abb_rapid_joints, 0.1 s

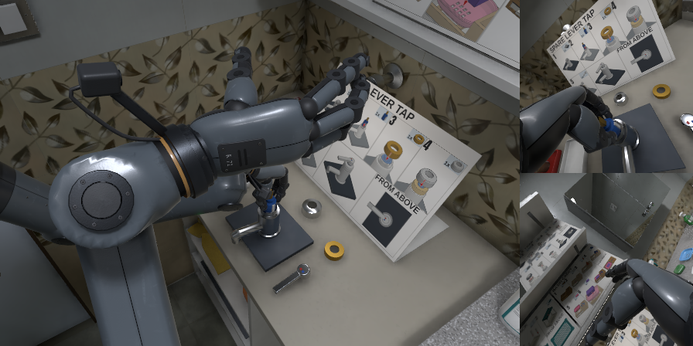R joints 50 14 -39 125 -17 -77 137, 536 76 580, 57 82 7, 82 -57 2, 96, tips 17 -13 122, 29 106 123, 6 107 125, -18 107 121. L joints 13 18 -12 107 -6 -91 48, 576 286 124, -1 -2 -100, -84 -54 2, 22, tips 16 -26 123, 25 -65 125, 6 -65 124, -14 -43 56. Torso joints 698. Camera 409 -247 780, 18 67 -72, 96 -26 0
T_ROB_R: MoveAbsJ [49.5,13.7,-39.1,124.8,-16.7,-76.6,137.3], vmax, fine, tool0;
T_ROB_R: g_MoveTo 96.0;
T_ROB_R: Set_thumb [16.8,-12.6,122.0];
T_ROB_R: Set_index [29.1,106.0,123.5];
T_ROB_R: Set_middle [5.6,106.9,124.6];
T_ROB_R: Set_ring [-18.0,106.8,121.1];
T_ROB_L: MoveAbsJ [13.3,17.5,-11.8,106.7,-6.2,-91.2,48.2], vmax, fine, tool0;
T_ROB_L: g_MoveTo 22.2;
T_ROB_L: Set_thumb [16.4,-26.3,123.3];
T_ROB_L: Set_index [25.1,-65.0,124.8];
T_ROB_L: Set_middle [5.6,-65.0,124.0];
T_ROB_L: Set_ring [-13.6,-42.9,56.1];
Set_torso [697.6];

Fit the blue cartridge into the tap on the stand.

T_ROB_L: MoveAbsJ [13.5,17.6,-12.0,106.3,-6.3,-91.5,48.1], vmax, fine, tool0;
T_ROB_L: g_MoveTo 7.6;
T_ROB_L: Set_thumb [18.7,-41.7,119.4];
T_ROB_L: Set_index [24.2,-57.0,121.7];
T_ROB_L: Set_middle [5.6,-58.6,121.3];
T_ROB_L: Set_ring [-13.5,-43.0,56.1];
